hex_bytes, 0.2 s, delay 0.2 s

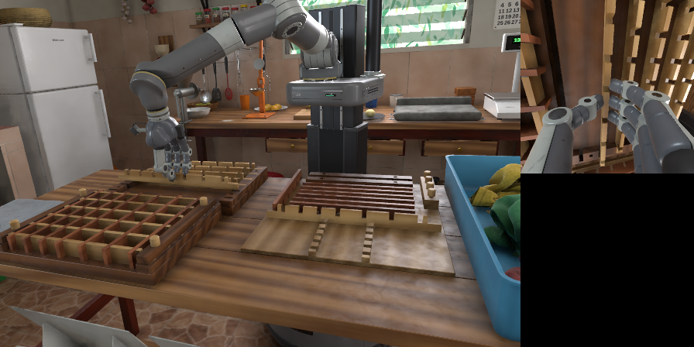R -281 322 1081, 5 97 23, 32 -23 92, 4, tips 0 -17 176, 30 10 178, 0 10 178, -30 10 178. Base. Camera 418, -2 30 95, 100 6 0

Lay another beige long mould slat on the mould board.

7F27EB82A7F5808811FFF800800800800800800800800800800800800800800800
